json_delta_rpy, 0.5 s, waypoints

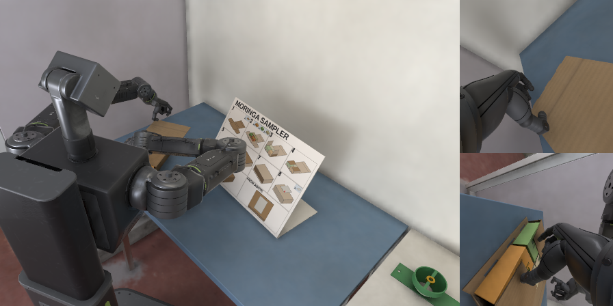R 413 120 849, 58 2 -81, -3 100 0, 50, tips 11 -3 103, 12 83 104, 5 37 63, -8 34 56, -18 33 50. L 705 170 832, -6 1 -100, -94 33 6, 31, tips 13 -10 92, 13 -69 92, 5 -37 63, -8 -34 56, -18 -33 50. Base. Camera -468 -543 1709, 75 25 -62, 34 -94 4

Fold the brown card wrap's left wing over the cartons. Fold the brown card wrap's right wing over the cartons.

{"right": {"position": {"x": 2.9, "y": -1.3, "z": -7.2}, "rotation": {"roll": 0.0, "pitch": 0.0, "yaw": 0.1}, "grip": 0.43, "thumb": {"thumb_x": 7.5, "thumb_y": 2.4, "thumb_z": 0.1}, "index": {"index_x": 3.9, "index_y": -6.6, "index_z": 1.8}, "middle": {"middle_x": 0.0, "middle_y": 0.1, "middle_z": 0.4}, "ring": {"ring_x": -0.1, "ring_y": 0.7, "ring_z": -0.2}, "little": {"little_x": 0.2, "little_y": 0.1, "little_z": 0.0}}, "left": {"position": {"x": 6.3, "y": 0.2, "z": -5.5}, "rotation": {"roll": 0.4, "pitch": -0.5, "yaw": 1.5}, "grip": 0.39, "thumb": {"thumb_x": -0.2, "thumb_y": 0.4, "thumb_z": -0.3}, "index": {"index_x": -0.1, "index_y": -0.3, "index_z": -0.2}, "middle": {"middle_x": 0.0, "middle_y": 0.0, "middle_z": 0.1}, "ring": {"ring_x": -0.1, "ring_y": -0.1, "ring_z": -0.6}, "little": {"little_x": 0.3, "little_y": 0.3, "little_z": -0.7}}, "base": {"forward": 0.1, "left": 0.0, "turn_left": 0.0}}
